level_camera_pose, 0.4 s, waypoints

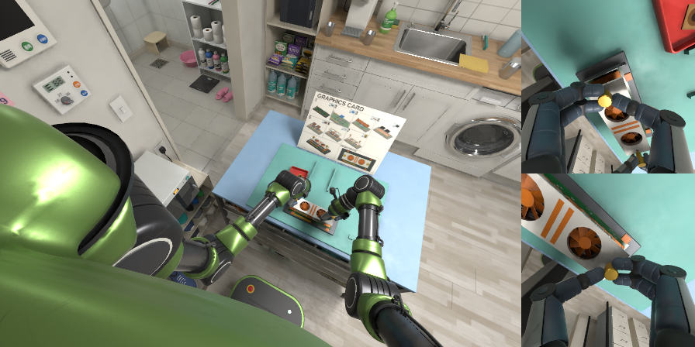R 299 870 318, 0 100 0, 95 0 31, 7, tips 0 -12 128, 12 13 130, -12 12 130. L 155 870 400, 0 100 0, 84 0 54, 7, tips 0 12 128, 12 -13 130, -12 -12 130. Base. Camera 948, 0 85 53, 100 0 0
R575717329500600500595500531007t500500500i500500500m500500500 L539717350500600500584500554007t500500500i500500500m500500500 B500500500

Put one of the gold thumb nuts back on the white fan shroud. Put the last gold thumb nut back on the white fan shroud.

R575718330500600500600500495000t500504498i500495498m500497498 L539718350500600500598500520000t500494497i500506497m500506497
